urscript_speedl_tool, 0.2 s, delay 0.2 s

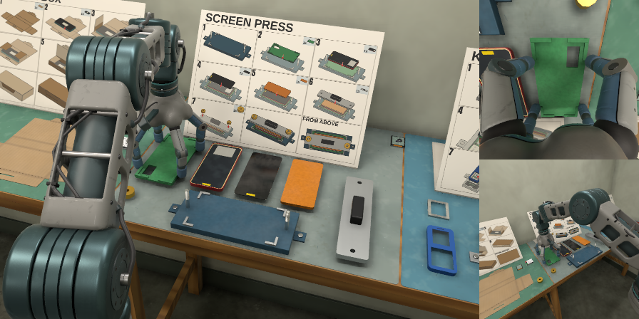R -144 622 850, 0 100 0, -46 0 89, 124, tips 0 -70 158, 73 0 158, 0 73 158, -72 0 158. Camera 647, 1 60 80, 100 -2 0

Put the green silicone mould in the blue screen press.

speedl(in_tool([-0.003, -0.001, 0.000, 0.00, 0.00, 0.00]), a=5)
rq_move(96)
set_thumb([0.000, 0.000, 0.000])
set_index([0.005, 0.000, 0.001])
set_middle([0.000, 0.000, 0.000])
set_ring([0.000, 0.000, 0.000])
